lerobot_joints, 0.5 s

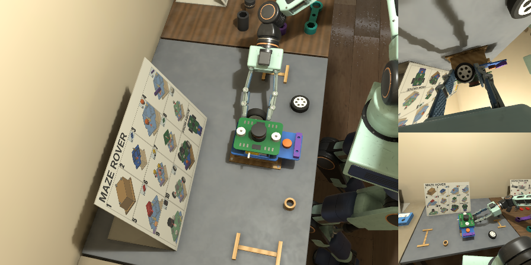R joints 72 68 64 117 -6 55 69, 374 74 77, -18 84 -51, -98 -21 0, 55. Torso joints 305. Base. Camera 148 757 1140, 28 -44 -85, -90 -42 -8
{"j1.pos": 71.9, "j2.pos": 67.6, "j3.pos": 63.6, "j4.pos": 116.8, "j5.pos": -6.1, "j6.pos": 55.0, "j7.pos": 69.5, "grip.pos": 40, "t1.pos": 304.8, "forward.pos": 0.0, "left.pos": 0.0, "turn_left.pos": 0.0}

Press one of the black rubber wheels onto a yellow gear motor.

{"j1.pos": 71.8, "j2.pos": 67.6, "j3.pos": 63.7, "j4.pos": 117.2, "j5.pos": -6.0, "j6.pos": 54.5, "j7.pos": 69.6, "grip.pos": 31, "t1.pos": 304.8, "forward.pos": -0.2, "left.pos": 0.0, "turn_left.pos": 0.0}
